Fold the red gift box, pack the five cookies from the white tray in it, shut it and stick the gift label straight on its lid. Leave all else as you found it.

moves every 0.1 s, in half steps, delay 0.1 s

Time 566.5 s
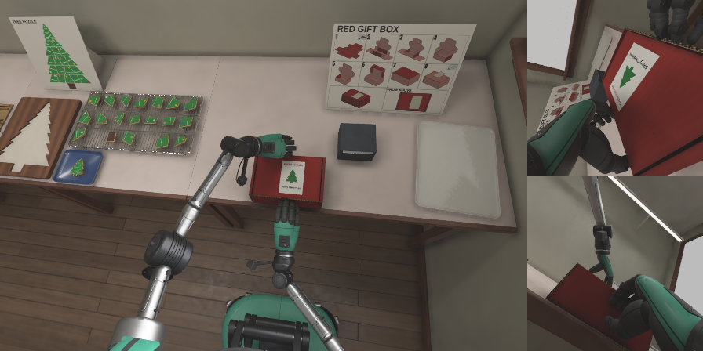C567 R488727315509541591504409541023t515528624i521565625m505566625r488565621l472567609e537722195 L485719364503588548400499509069t515495624i521411625m504411625r488410622l472409609e417678274

Rm499501500
Rm499501501 Li502499501
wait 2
L502500504
L501494508
Rm500501500 L501480508i501501500
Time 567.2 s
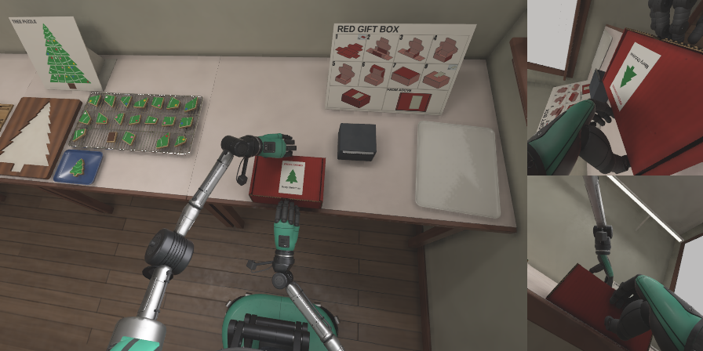C567 R489727315509541591504409541023t515528624i521566625m504566626r488565621l472567609e537722195 L485718365503588548400498509069t515495624i523410626m504411625r488410622l472409609e418677275

L498468504
L494462499i498500500
Rm500499500 L490462497
L487464492
Ri500499500 L484470486e466498500
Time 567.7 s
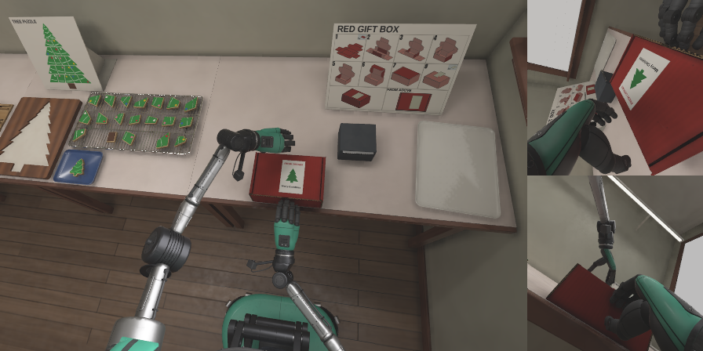C567 R489727315509541591504409541024t515528624i521567626m504566626r488565621l472567609e537722195 L483709364503587548401498510069t515495624i521410626m504411625r488410622l472409609e415675276

L486480486
Ri500498500 L491486489
Ri500499500
hold
hold
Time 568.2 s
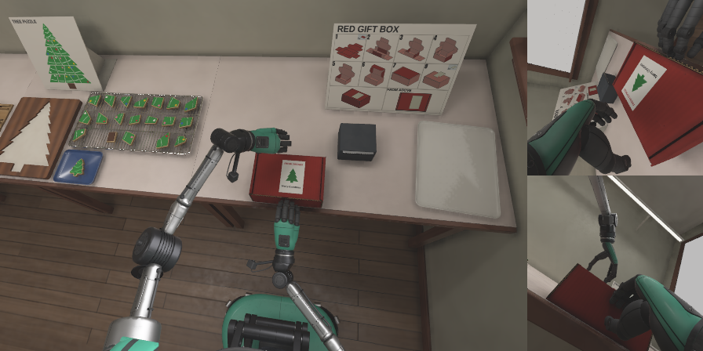C567 R489727315509541591504409541023t515528624i521565626m504565626r488565621l472567609e537722195 L481706362503588548401498510069t515495624i521410626m504411625r488410622l472409609e411675275

L500498500
hold
Lt500501500r500499500l501499500
L493494495t500507500i500494499m500494500r500494500l500494498
R500498502 L484484488t500512500i500489500m500488500r500489500l500492496
R501498506 L467470478t501515499i500488500m500484500r500488500l500490495
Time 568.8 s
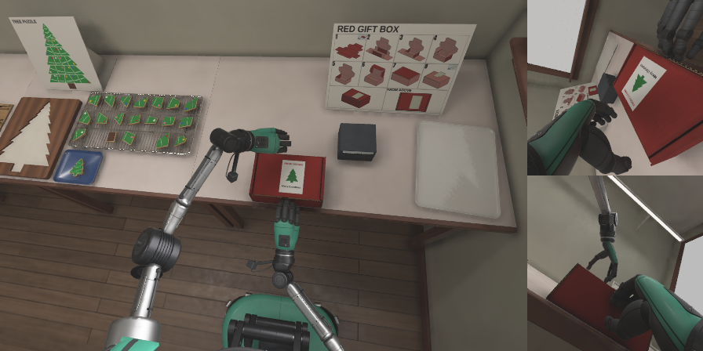C567 R489727316509541591504409541022t515528624i521565626m504565626r488565621l472567609e537722195 L480705361503588548400498510082t515502624i521404626m504405625r487404622l472406607e409675275

R501500508 L452456470r500492500
R501500508 L441452463498496498500i500495499r500493500l500493497
R501500510 L436456457493488495500r500496500l499494497
R501500512 L438458453489482491500l499495497
R501500512 L440458451486476488500
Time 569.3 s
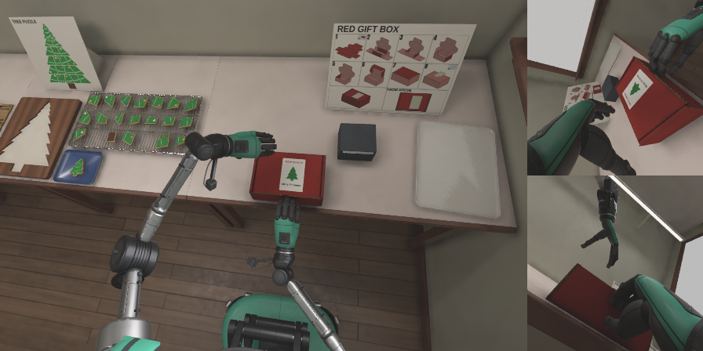C567 R489727318509541591504409541022t515528624i521565626m504565626r488565621l472567609e536722197 L465693351503589546400502502096t516512623i521394624m504394625r487393622l472397603e391677270

R501498512 L437460449484474488500
R501498512 L435462449484472488500
R501500512 L435464449484472488500l500501501
R501500510e506498513 L439468447484472486500
R501498508 L439472445484472486500l500499500
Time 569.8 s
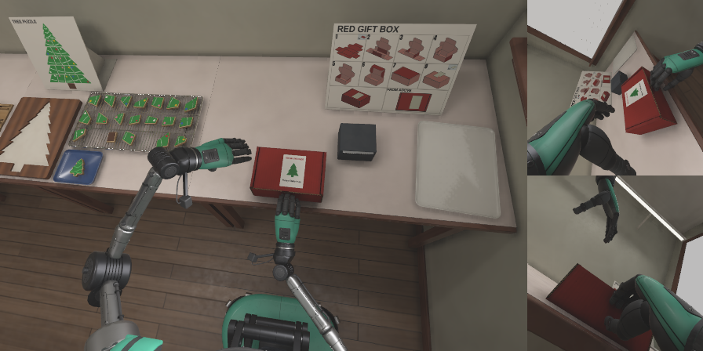C567 R489727321509541591504409541022t515528624i521565626m504565626r488565621l472567609e536722200 L448684337504594535404513477096t516512623i521394624m504394625r487393622l472396603e374677260

R503498508 L439474443484474488500e433484448
L446480450487478490500
L459488461489482493500
R500500500 L477494477491490495500
hold
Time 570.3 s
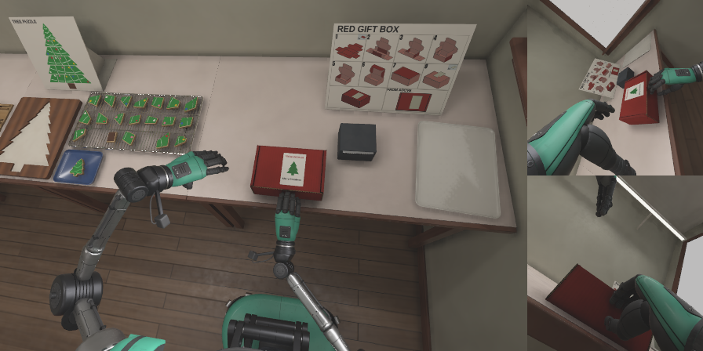C567 R489727322509541591504409541022t515528624i521565626m504565626r488565621l472567609e536722201 L437679326506596527410517459096t516512623i521394624m504394625r487393622l472396603e362674250

hold
hold
R500498498
R499496488 L500500498
R499492478
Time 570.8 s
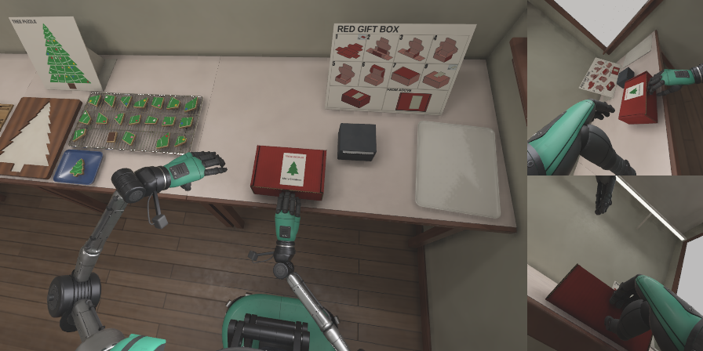C567 R489727321509541591504409541022t515528624i521565626m504565626r488565621l472567609e536722200 L436679325507596526411517458096t516512623i521394624m504394625r487393622l472396603e361674249

R501488472
R501486472
R499488472
R499490474
R500492484
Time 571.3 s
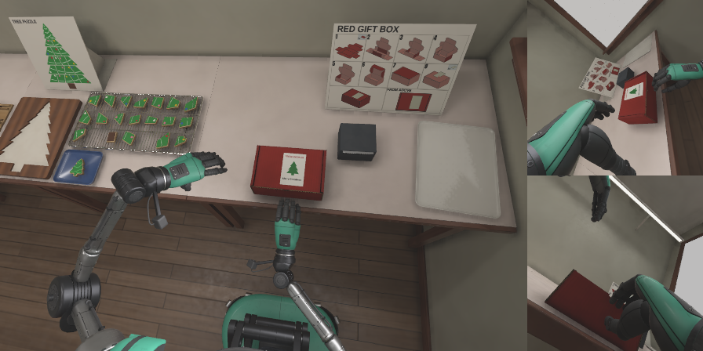C567 R489724314509541591504409541022t515528624i521565626m504565626r488565621l472567609e538722194 L436679325507596526411517458096t516512623i521394624m504394625r487393622l472396603e361674249

hold
R500500500
R500500500
R500498498t500498500i500503500m500503500r500503500l500503500
R505490491500498500500t500492500i500509500m500508500r500509500l500509500
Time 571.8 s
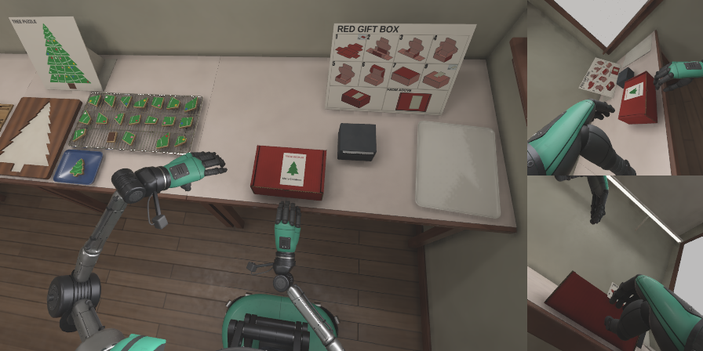C567 R489723313509541591504409541023t515528624i521566626m504566626r488566621l472568609e538722193 L436679325507596526411517458096t516512623i521394624m504394625r487393622l472396603e361674249

R512478484498496500500t500487500i500513500m500513500r500512500l500514500
R523464473494492501500t500483500i500516500m500516500r500514500l500515500
R532452464492490501500t500482500i500517500m500517500r500516500l500516499
R540446465492488499500t500482500i500518500m500518500r500518500l500515497e549482458
R545446468492486499500t500482500i500517500m500518500r500516500l500514495
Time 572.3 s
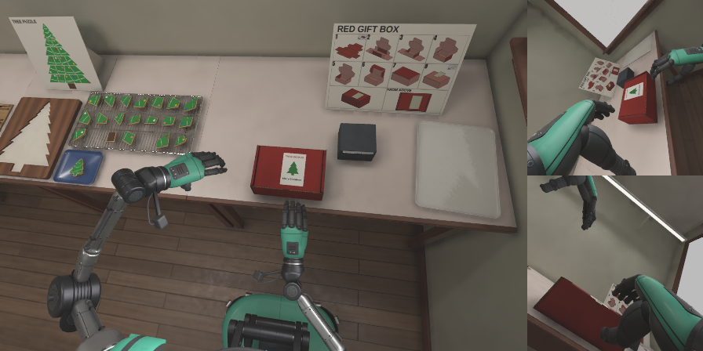C567 R496714306502546589501411546071t515504625i521590626m504590626r488589622l472592608e546720184 L436679325507596526411517458096t516512623i521394624m504394625r487393622l472396603e361674249

R549446474494486499500t500484498i500515498m500517499r500518500l500510495
R551448476494486501500t500490498i500509498r500512500l500508496
R556448479494486501500
R556452483494486499500
R545462489494488499500
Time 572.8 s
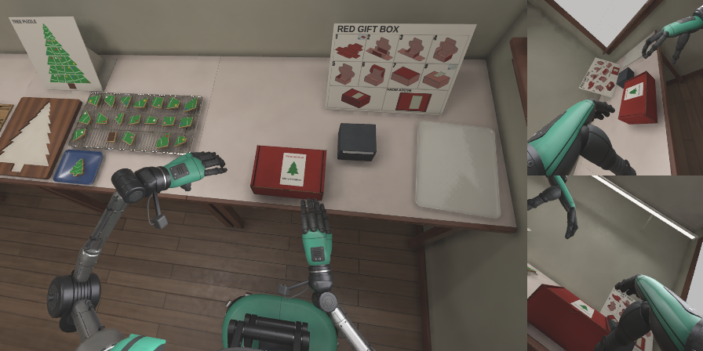C567 R509700300491551585494414551096t515488623i521603625m504606625r487607622l472604603e567709179 L436679325507596526411517458096t516512623i521394624m504394625r487393622l472396603e361674249

R532476494496492500500
R516488498
hold
hold
hold
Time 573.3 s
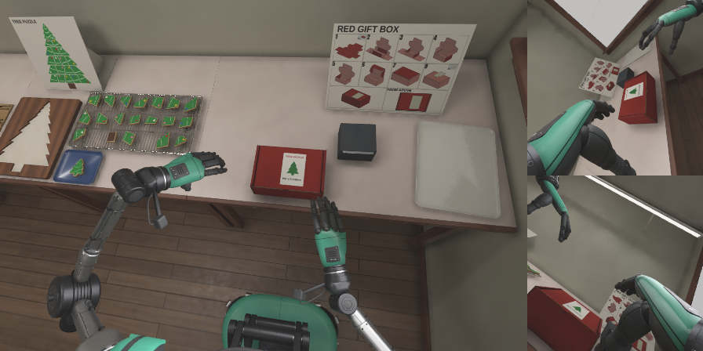C567 R513697299488553584492415552096t515488623i521603625m504607625r487607622l472604602e574703179 L436679325507596526411517458096t516512623i521394624m504394625r487393622l472396603e361674249

hold
hold
hold
hold
hold
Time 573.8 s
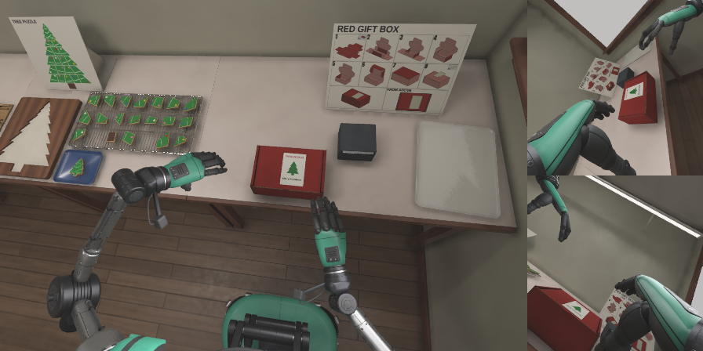C567 R513697299488553584492415552096t515488623i521603625m504607625r487607622l472604602e574703179 L436679325507596526411517458096t516512623i521394624m504394625r487393622l472396603e361674249

hold
hold
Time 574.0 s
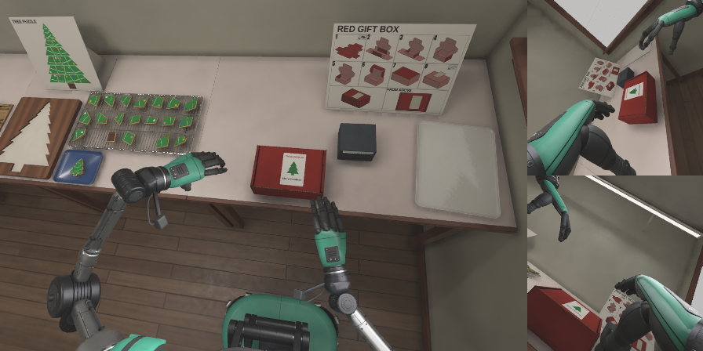C567 R513697299488553584492415552096t515488623i521603625m504607625r487607622l472604602e574703179 L436679325507596526411517458096t516512623i521394624m504394625r487393622l472396603e361674249

hold
hold
hold
hold
hold
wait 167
done
